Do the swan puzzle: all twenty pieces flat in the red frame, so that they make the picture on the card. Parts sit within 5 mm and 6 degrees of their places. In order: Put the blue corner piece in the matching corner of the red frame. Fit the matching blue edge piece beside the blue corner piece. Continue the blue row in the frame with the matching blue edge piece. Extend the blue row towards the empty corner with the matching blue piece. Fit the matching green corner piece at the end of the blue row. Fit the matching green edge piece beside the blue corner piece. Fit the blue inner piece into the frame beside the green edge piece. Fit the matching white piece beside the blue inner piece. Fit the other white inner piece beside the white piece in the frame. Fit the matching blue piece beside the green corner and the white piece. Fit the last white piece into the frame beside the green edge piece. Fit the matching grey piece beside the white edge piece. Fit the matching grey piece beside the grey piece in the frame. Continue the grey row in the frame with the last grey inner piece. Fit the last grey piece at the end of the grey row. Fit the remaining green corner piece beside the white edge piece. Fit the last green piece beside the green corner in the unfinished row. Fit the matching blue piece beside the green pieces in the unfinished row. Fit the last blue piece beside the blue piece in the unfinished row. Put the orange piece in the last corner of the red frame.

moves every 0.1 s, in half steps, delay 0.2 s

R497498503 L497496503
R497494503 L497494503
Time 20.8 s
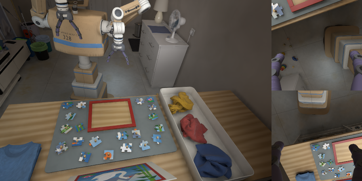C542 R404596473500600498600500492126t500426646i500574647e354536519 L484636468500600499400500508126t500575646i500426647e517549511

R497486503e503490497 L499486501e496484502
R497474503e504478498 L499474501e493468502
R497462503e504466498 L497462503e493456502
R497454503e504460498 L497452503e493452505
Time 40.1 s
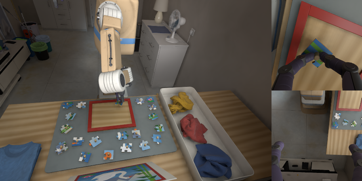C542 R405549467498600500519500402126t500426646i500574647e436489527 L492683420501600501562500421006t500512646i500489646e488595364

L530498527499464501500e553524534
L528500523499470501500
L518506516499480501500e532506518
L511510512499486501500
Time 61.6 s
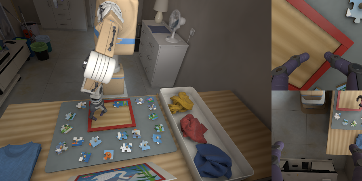C542 R405549467498600500519500402126t500426646i500574647e436489527 L460685381500600500431500428028t500523646i500478646e477568351

L479498470500538500500
L479496470500540500500
L480498471499538501500
L479498470499538501500
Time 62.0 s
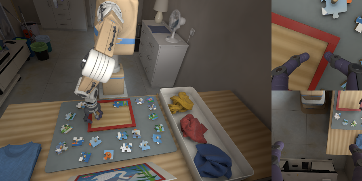C542 R405549467498600500519500402126t500426646i500574647e436489527 L455685374501600500413501451028t500523646i500478646e476567351

L479496470500540500500
L480496471500540500500
L480496471499538501500
L479496470499538501500
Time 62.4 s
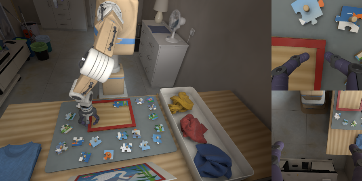C542 R405549467498600500519500402126t500426646i500574647e436489527 L450685367501600500402500478028t500523646i500478646e475567351

L479496470500540500500
L480498471500540500500
L479498470500540500500
L480498469497538500500
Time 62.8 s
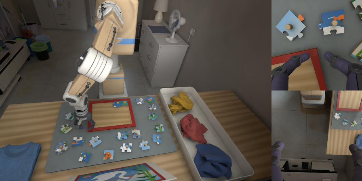C542 R405549467498600500519500402126t500426646i500574647e436489527 L445685360500600500400500507028t500523646i500478646e473567351

L479496470497540500500
L481496473500540500500
L481496470500538500500
L481496473499536501500
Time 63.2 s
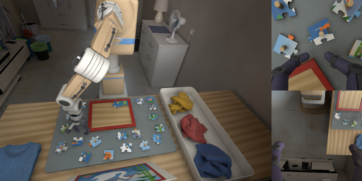C542 R405549467498600500519500402126t500426646i500574647e436489527 L440685353500600499406500535028t500523646i500478646e470568351

L483496477499530501500
L489498485500522500500
L494502492500514500500
L499510499
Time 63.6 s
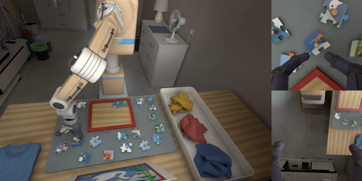C542 R405549467498600500519500402126t500426646i500574647e436489527 L436685347499600500417500556028t500523646i500478646e467568352

L501516501e481510507
L501520501
L501520501
L503520503
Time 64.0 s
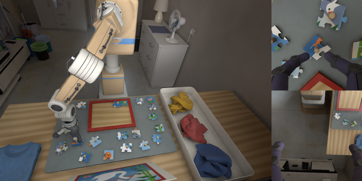C542 R405549467498600500519500402126t500426646i500574647e436488527 L436688346500600500420500560028t500523646i500478646e464570353

L502518504
L501512501
L501506501
L501502501
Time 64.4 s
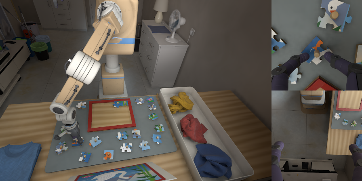C542 R405549467498600500519500402126t500426646i500574647e436488527 L435693346500600500420500560028t500523646i500478646e462573354

hold
hold
hold
L503496503
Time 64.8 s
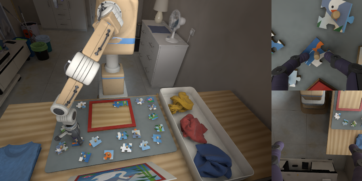C542 R405549467498600500519500402126t500426646i500574647e436488527 L435694346499600500420500560028t500523646i500478646e462574354

L503498503t500496500i500504500
hold
Lt500496500i500504500
Lt500496500i500505500
Lt500496500
Lt500496500i500505500
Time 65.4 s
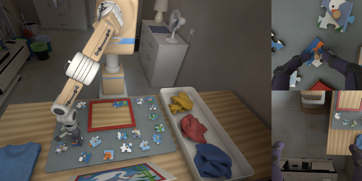C542 R405549467498600500519500402126t500426646i500574647e436488527 L436695346500600500420500560019t500518646i500482646e462574354

Lt500496500i500505500
Lt500496500i500505500
Lt500496500i500505500
Lt500499500i500503499
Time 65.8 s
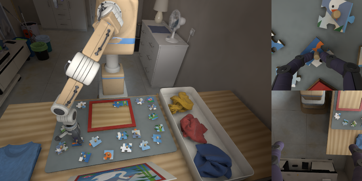C542 R405549467498600500519500402126t500426646i500574647e436488527 L436694346499600500420500560009t500513646i500488647e462574354

Lt500496498i500507497
Lt500493496i500512494
Lt500492496i500512494
Lt500491497i500513495
Li500512495
Lt500492497
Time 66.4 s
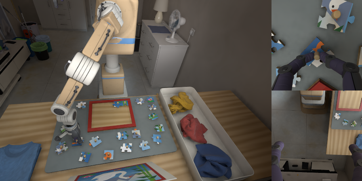C542 R405549467498600500519500402126t500426646i500574647e436488527 L436695346500600500420500560007t500512645i500489646e462574354

hold
hold
L500486503
L500474503
L503462503
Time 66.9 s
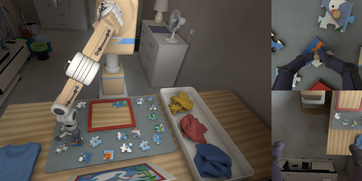C542 R405549467498600500519500402126t500426646i500574647e436488527 L436694346500600500420500560007t500512646i500489646e462574354

L502456504
L503458505500496500500
L505466510500492500500
L508480515500482500500
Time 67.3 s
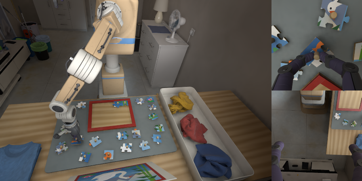C542 R405549467498600500519500402126t500426646i500574647e436488527 L436687346499600499420500559007t500512646i500489646e466568352

L511490523500474500500
L516496527500468500500
L517498532501464499500
L520498534501460499500
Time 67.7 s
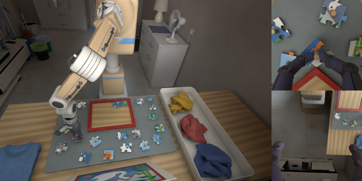C542 R405549467498600500519500402126t500426646i500574647e436488527 L437684350499600499412500547007t500512646i500489646e469567351

L517496534500458500500
L517496534500460500500
L517498534500460500500
L519498533500462500500
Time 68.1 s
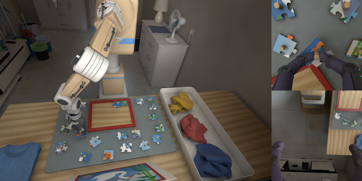C542 R405549467498600500519500402126t500426646i500574647e436488527 L441684355500600499403500524007t500512646i500489646e471567351

L517496534500460500500
L516496533500460500500
L517496532500462500500
L519496533500460500500
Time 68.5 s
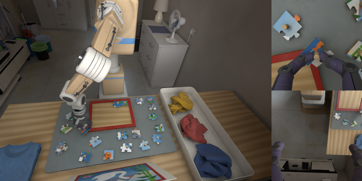C542 R405549467498600500519500402126t500426646i500574647e436488527 L445684363500600499400500491007t500512646i500489646e473567351

L519496533500460500500
L519496533500460500500
L519498533500462500500
L517498532500462500500
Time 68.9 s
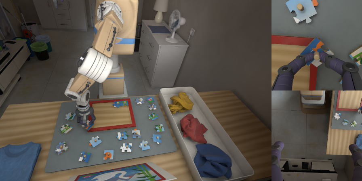C542 R405549467498600500519500402126t500426646i500574647e436488527 L448684370500600499407500462007t500512646i500489646e474568351

L517498534500460500500
L517496534500460500500
L520496534500460500500
L519498533500462500500e494504500
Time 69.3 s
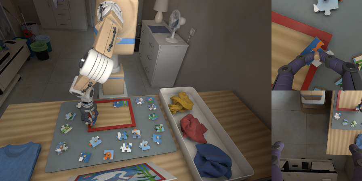C542 R405549467498600500519500402126t500426646i500574647e436488527 L452684377501600499422500438007t500512646i500489646e474569351

L519498533500462500500
L516498533500460500500
L517498534501460499500
L516496533500460500500
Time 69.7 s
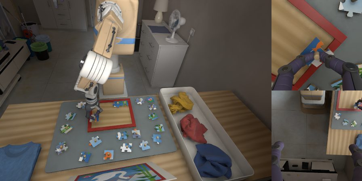C542 R405549467498600500519500402126t500426646i500574647e436489527 L456684383501600499443500418007t500512646i500489646e474571351

L517496532500460500500
L519496533500460500500
L519496533500462500500
L517496534500462500500
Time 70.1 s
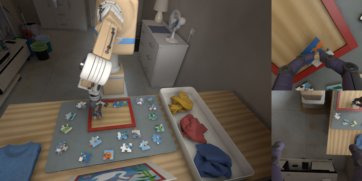C542 R405549467498600500519500402126t500426646i500574647e436489527 L459684390501600500469500405007t500512646i500489646e473573352

L517498534500460500500
L516498533500460500500
L516498530500462500500
L517498532500462500500
